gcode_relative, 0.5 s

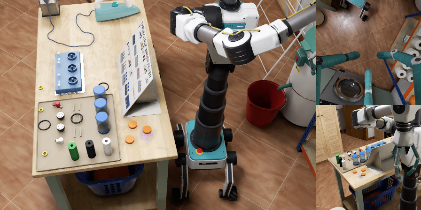R 318 308 1318, 0 0 -100, 0 100 0, 39, tips 0 -26 200, 22 13 200, -22 13 200. Base. Camera 1321 -378 2414, -62 4 -78, 5 100 1

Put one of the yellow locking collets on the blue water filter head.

G91 G1 X8.4 Y-39.5 Z-9.2 A-0.1 B0.1 C-2.1 S39.6
